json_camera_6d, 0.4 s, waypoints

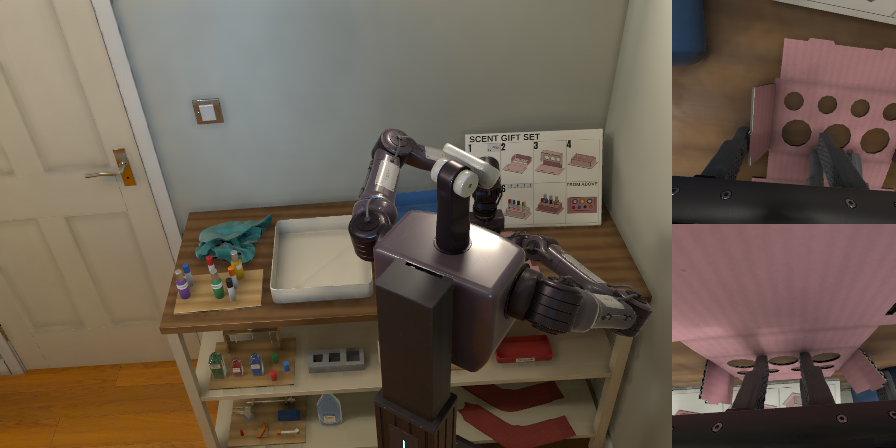R 510 93 2075, 7 11 99, -100 7 6, 30. L 449 66 2090, 10 78 62, 99 -9 -5, 67. Base. Camera 1440, -9 -77 -63
{"right": {"position": [0.510, 0.093, 2.075], "rotation": [0.061, 0.991, -0.117, -0.996, 0.068, 0.062], "gripper": 0.030}, "left": {"position": [0.449, 0.066, 2.090], "rotation": [-0.021, -0.625, 0.781, 0.995, -0.090, -0.045], "gripper": 0.067}, "base": [0.000, 0.000, 0.000]}

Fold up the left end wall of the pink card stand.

{"right": {"position": [0.509, 0.102, 2.080], "rotation": [0.062, 0.988, -0.138, -0.997, 0.069, 0.045], "gripper": 0.031}, "left": {"position": [0.486, 0.066, 2.100], "rotation": [-0.023, -0.627, 0.779, 0.993, -0.106, -0.056], "gripper": 0.067}, "base": [0.000, 0.000, 0.000]}
